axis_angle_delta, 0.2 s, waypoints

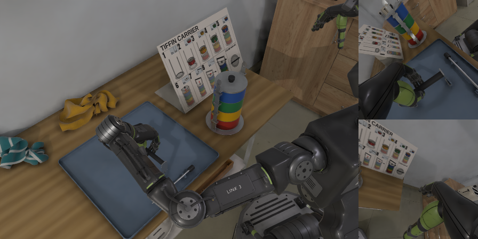R 339 -120 352, 0 0 -100, 100 0 0, 96, tips 15 -12 123, 21 106 124, 4 106 125, -13 107 122, -28 104 102. L 326 545 92, 0 0 -100, -37 93 0, 10, tips 15 -35 124, 24 -60 125, 6 -60 125, -10 -41 57, -22 -42 52. Base. Camera -247 676 900, 61 -26 -75, -40 -91 -1

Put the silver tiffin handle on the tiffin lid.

right position: 0.0 0.0 0.0; rotation: 1.00 0.08 0.00 0.1
left position: 0.0 -0.1 3.1; gripper: 0.0; thumb: 0.3 -2.5 -1.0; index: -0.2 1.4 -0.5; middle: -0.1 1.4 -0.7; ring: 0.0 0.0 0.0; little: 0.0 -0.1 -0.1
base: 0.0 0.0 0.0
